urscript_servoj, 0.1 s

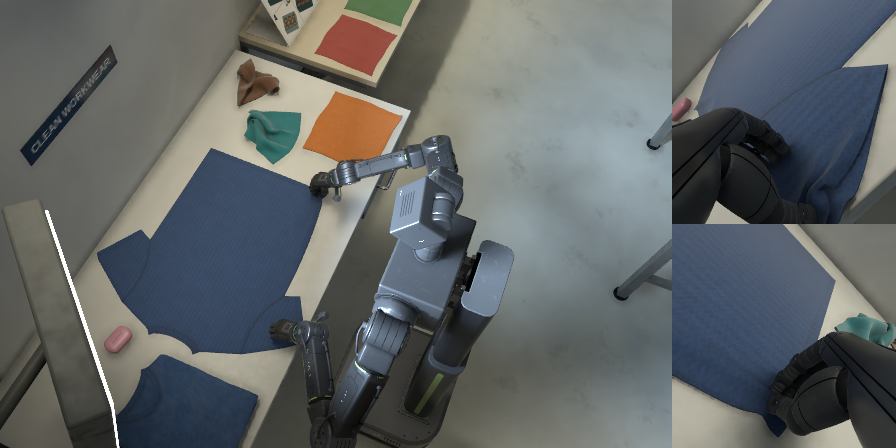R joints 15 60 -42 103 28 -46 46, 480 -327 813, 0 0 -100, 100 0 0, 0, tips 14 35 102, 18 48 105, 6 48 104, -10 42 102, -23 44 92. L joints 4 53 -50 128 3 -66 62, 363 179 818, 0 0 -100, -99 10 0, 50, tips 13 -8 105, 17 -70 106, 3 -71 105, -11 -71 102, -23 -73 92. Torso joints 779. Base. Camera 32 719 2641, 17 -46 -87, -92 -39 3
servoj([0.2596, 1.0483, -0.7336, 1.7922, 0.4951, -0.8019, 0.8054]) # right
rq_move(255) # right
set_thumb([0.014, 0.035, 0.102]) # right
set_index([0.018, 0.048, 0.105]) # right
set_middle([0.006, 0.048, 0.104]) # right
set_ring([-0.010, 0.042, 0.102]) # right
set_little([-0.023, 0.044, 0.092]) # right
servoj([0.0767, 0.9220, -0.8740, 2.2378, 0.0448, -1.1473, 1.0747]) # left
rq_move(98) # left
set_thumb([0.013, -0.008, 0.105]) # left
set_index([0.017, -0.070, 0.106]) # left
set_middle([0.003, -0.071, 0.105]) # left
set_ring([-0.011, -0.071, 0.102]) # left
set_little([-0.023, -0.073, 0.092]) # left
set_torso([0.779])
set_base([0.000, 0.000, 0.0000])

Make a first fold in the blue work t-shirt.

servoj([0.2598, 1.0468, -0.7347, 1.7898, 0.4952, -0.8011, 0.8041]) # right
set_thumb([0.019, 0.072, 0.075]) # right
set_index([0.016, 0.024, 0.092]) # right
set_middle([0.004, 0.035, 0.098]) # right
servoj([0.0754, 0.9185, -0.8757, 2.2331, 0.0409, -1.1448, 1.0748]) # left
rq_move(97) # left
set_thumb([0.012, -0.008, 0.105]) # left
set_middle([0.003, -0.071, 0.106]) # left
set_ring([-0.010, -0.071, 0.102]) # left
